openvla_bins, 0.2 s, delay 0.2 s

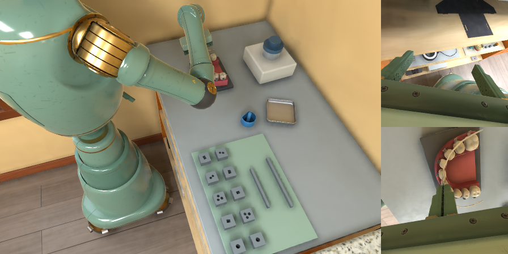R 37 -264 1136, 17 50 85, 94 -34 1, 1. L -248 -166 1296, 74 52 43, -16 75 -64, 110. Base. Camera 1787, -1 -56 -83

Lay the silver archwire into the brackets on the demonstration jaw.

128 128 129 127 128 128 0 128 128 128 128 128 128 255 128 128 128
